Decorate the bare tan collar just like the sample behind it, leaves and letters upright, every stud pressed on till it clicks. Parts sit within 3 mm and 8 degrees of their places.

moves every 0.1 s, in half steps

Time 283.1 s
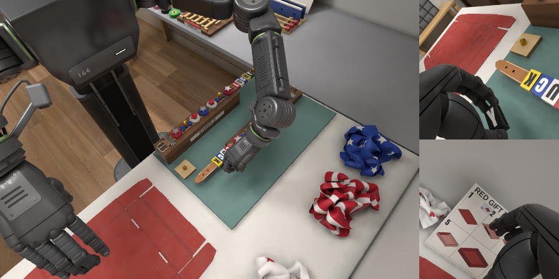C556 R448578273500600500566500425081t513490603i518589604m503589605r489590602l476588586e358546299 L503657333501600500587499549026t512481604i520442605m505441605r491465548l482465543e518589412

L467496494499452502500e509478521
L467498494499452502500e507472513
L467498494500452500500
L467498494500452500500
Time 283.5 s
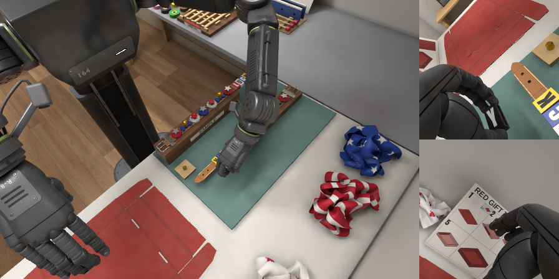C556 R448578273500600500566500425081t513490603i518589604m503589605r489590602l476588586e358546299 L497657332500600500570499572026t512481604i520442605m505441605r491465548l482465543e519584414

L468498492500452500500
L468498492499452502500
L468498492500452500500e486444470
L465498493500452500500e482446466
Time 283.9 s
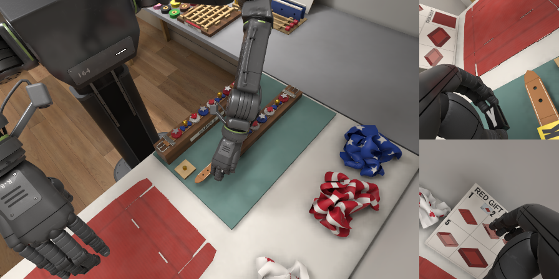C556 R448578273500600500566500425081t513490603i518589604m503589605r489590602l476588586e358546299 L492657330500600501547499588026t512481604i520442605m505441605r491465548l482465543e518575412

L464498495500452500500e488474476
L464500495499452502500e498510492
L465498493497452501500
L468498492497450501500
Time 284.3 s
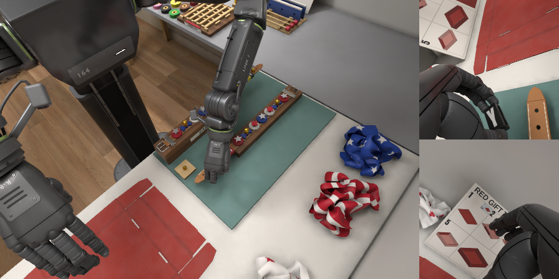C556 R448578272500600500566500425081t513490603i518589604m503589605r489590602l476588586e358546299 L486657329500600501521499598026t512481604i520442605m505441605r491465548l482465543e517574409

L469498490498450499500
L469498490498450499500
L469498490498450499500
L468498492498452499500
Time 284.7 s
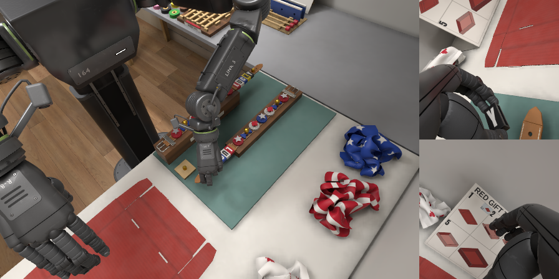C556 R448578272500600500566500425081t513490603i518589604m503589605r489590602l476588586e358546299 L481657327500600501491499600026t512481604i520442605m505441605r491465548l482465543e517582408

L468498492498452499500e481522463
L468498492498452499500
L468498492500452500500e472514451
L465498493500452500500e470510450
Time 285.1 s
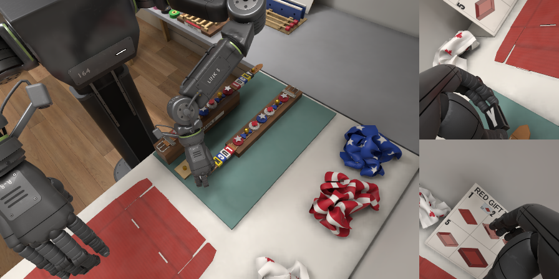C556 R448578272500600500566500425081t513490603i518589604m503589605r489590602l476588586e358547299 L477657325500600500467500594026t512481604i520442605m505441605r491465548l482465543e513586401

L465500493500452500500e465502446
L467508494498452499500e455494435
L470522493498456499500e452492436
L473538495500462500500e450498440
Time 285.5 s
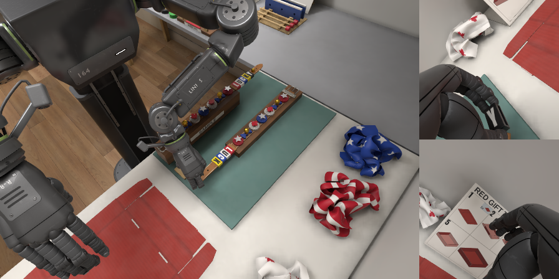C556 R448578272500600500566500425081t513490603i518589604m503589605r489590602l476588586e358546299 L470659323500600500439500579026t512481604i520442605m505441605r491465548l482465543e507586391

L483550498500474500500e460514456
L491550500e473526474
L499536502
hold
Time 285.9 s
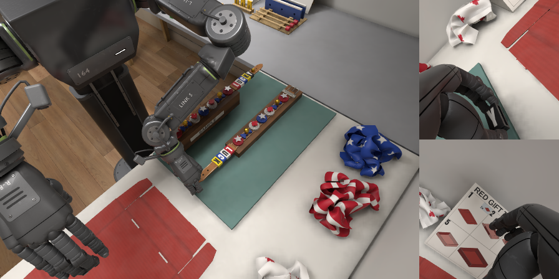C556 R448578272500600500566500425081t513490603i518589604m503589605r489590602l476588586e358546299 L468667322500600500430500572026t512481604i520442605m505441605r491465548l482465543e502588386

hold
hold
hold
L503498506500498500500
L507498508500494500500t502487497m500506499r500499499l500500499
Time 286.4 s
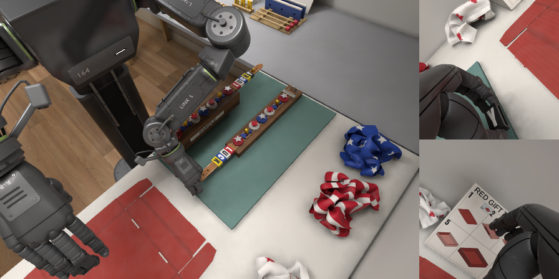C556 R448578272500600500566500425081t513490603i518589604m503589605r489590602l476588586e358546299 L468668322500600500430500572026t512481604i520442605m505441605r491465548l482465543e502589386

L511498513
L514498516
L520498522
L524498527
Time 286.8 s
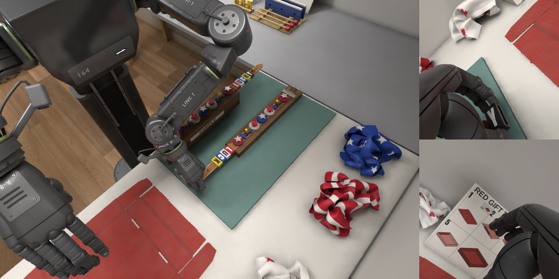C556 R448578272500600500566500425081t513490603i518589604m503589605r489590602l476588586e358546299 L471667325500600500429500570026t512481604i520442605m505441606r491464547l482465542e504589388

L528498528
L526498527
L519500519
L511500513
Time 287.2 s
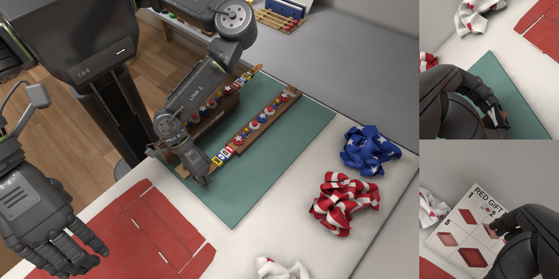C556 R448578272500600500566500425081t513490603i518589604m503589605r489590602l476588586e358546299 L475667329500600500429500570026t512481604i520442605m505441606r491464547l482465542e507588392

hold
hold
hold
hold
L511498513t500489498i500506499m500505498e507494508
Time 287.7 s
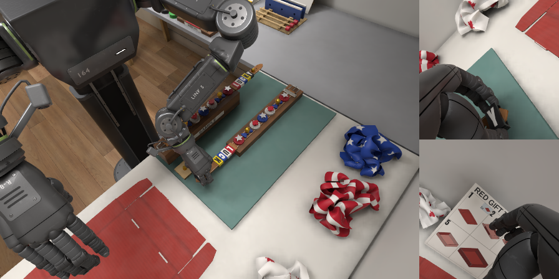C556 R448578272500600500566500425081t513490603i518589604m503589605r489590602l476588586e358546299 L476667329500600500429500570026t512481604i520442605m505441606r491464547l482465542e508588393

L523498526t500491498i500505499e515490519
L537498538t500492498m500504498e525486534
L541498542i499504499m500503499r500500501l500500501
L537500538t500493499
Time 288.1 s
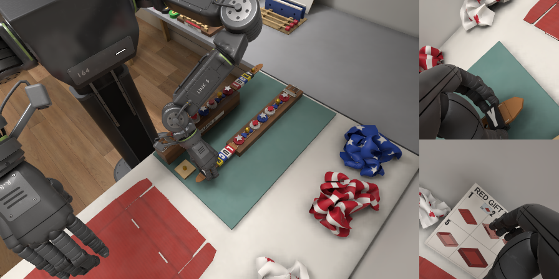C556 R448579272500600500566500425081t513490603i518589604m503589605r489590602l476588586e358546299 L480667334500600500429500570027t512481604i520442605m505441605r491464547l482465543e511586397

L528498528r500500502
L520498522l501500501
L516498517i500503500r500501501
L511500513t501493499l501501501
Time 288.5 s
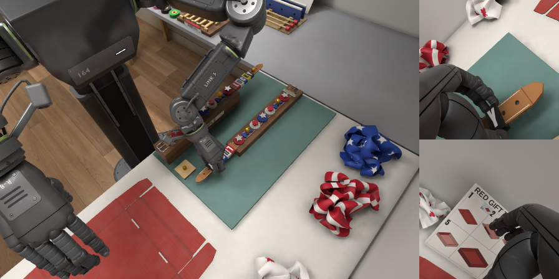C556 R448578272500600500566500425081t513490603i518589604m503589605r489590602l476588586e358546299 L485667338500600500429500570027t512482604i520442605m505441605r492464549l482465544e514586402

Lr500501501
Lt501494499l500500501
Ll500500501
Lm500503500
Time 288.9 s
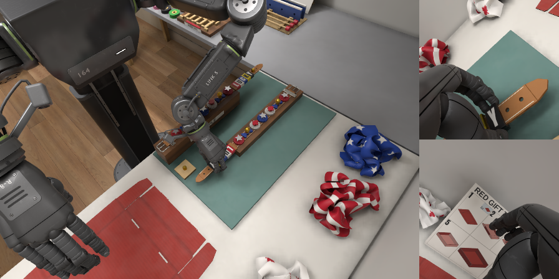C556 R448578272500600500566500425081t513490603i518589604m503589605r489590602l476588586e358546299 L485667339500600500429500570027t512481605i520441606m505441605r492465550l482466545e514586403

hold
L500498504t501491498i499505499m500504499
L503498506t501490498m500505498r500499499l500499499
Lt501489498i499506498r500499498
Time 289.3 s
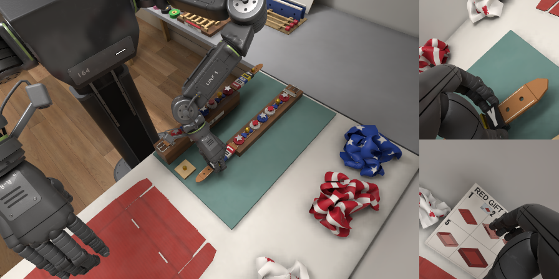C556 R448578272500600500566500425081t513490603i518589604m503589605r489590602l476588586e358546299 L485667339500600500429500570027t512481604i520441606m505441606r492465550l482466545e514586403

L503498506l500499498
Lr500499498
hold
hold
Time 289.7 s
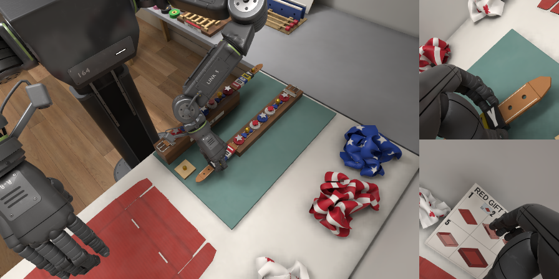C556 R448578272500600500566500425081t513490603i518589604m503589605r489590602l476588586e358546299 L486667340500600500429500570027t512481604i520442605m506441605r492464547l482465543e515586404

hold
Lt500494499i500503499m500503499
Lt500499500i500501500m500501500
Lt500501500i500499500m500499500
Lt500502500i500498500m500498500
Lt500502500i500498500m500498500
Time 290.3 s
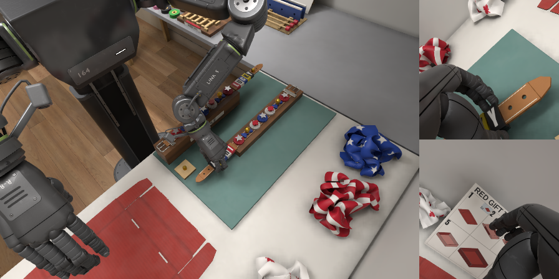C556 R448578272500600500566500425081t513490603i518589604m503589605r489590602l476588586e358546299 L486667340500600500429500570030t512483605i520440605m506439606r492464547l482465543e515585404

Lt500503500i500497500m500497500
Lm500497500r500500501l500500501
Li500498500r500502503l501502502
Lt501500500r500502506l500501502
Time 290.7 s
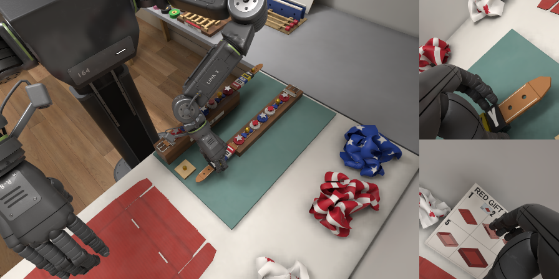C556 R448578272500600500566500425081t513490603i518589604m503589605r489590602l476588586e358546299 L486667340500600500429500570036t512485605i520437605m506436606r492465549l482466544e515585404

Lr500501503l500501504
L497488501r500500502l500501504
L495466502r500500502l500500503
L478444502500502500500e500464496
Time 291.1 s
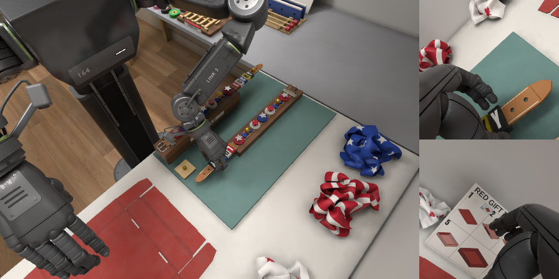C556 R448578272500600500566500425081t513490603i518589604m503589605r489590602l476588586e358546299 L485664340500600500429500570035t513485605i520437605m506436606r492466553l482467548e515585404

L446432503500506500500l500500501e488446476
L412440503500512500500r500500502e466434444
L389466505501514498500e443432415
L393494505501514498500l501500501e432446410
